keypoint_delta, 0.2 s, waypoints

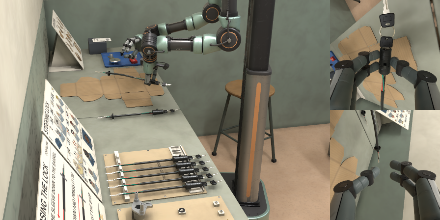R -182 606 2029, -53 21 -82, -1 -97 -25, 17, tips 0 -18 146, 12 16 147, -12 16 147. L -63 680 1848, -2 85 52, -27 50 -82, 15, tips 0 16 145, 12 -16 146, -12 -16 147. Base. Camera 804, 0 41 91, 100 -1 0

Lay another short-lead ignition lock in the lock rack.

R498500501503505499503496497t500500500i500500500m500500500 L478486521525482532523494504t500476488i500519492m500517492 B500500500
